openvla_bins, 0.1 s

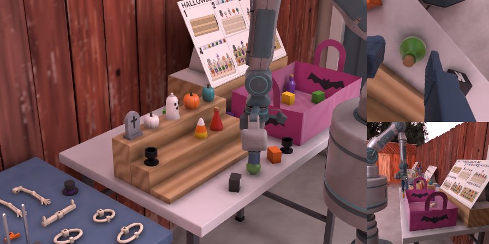R 206 108 1614, 1 90 44, -22 43 -88, 57. Base. Camera 861, -1 -90 -43

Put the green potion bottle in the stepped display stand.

128 136 132 128 128 128 163 128 128 128
